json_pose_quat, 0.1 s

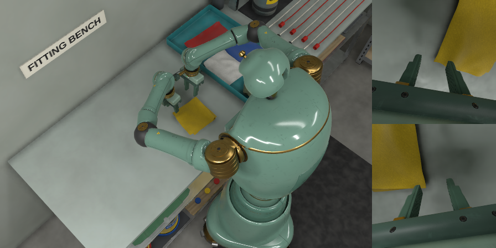R 535 -73 808, -10 11 -99, 99 -1 -10, 45. L 535 53 807, -11 -11 -99, -99 0 11, 45. Base. Camera -157 711 2330, 33 -36 -87, -73 -69 1
{"right": {"position": [0.535, -0.073, 0.808], "rotation": [0.076, -0.712, -0.698, -0.003], "gripper": 0.045}, "left": {"position": [0.535, 0.053, 0.807], "rotation": [0.076, 0.706, -0.704, 0.001], "gripper": 0.045}, "base": [0.000, 0.000, 0.000]}

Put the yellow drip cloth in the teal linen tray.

{"right": {"position": [0.529, -0.078, 0.829], "rotation": [0.066, -0.711, -0.700, -0.006], "gripper": 0.048}, "left": {"position": [0.529, 0.055, 0.829], "rotation": [0.066, 0.705, -0.706, 0.004]}}
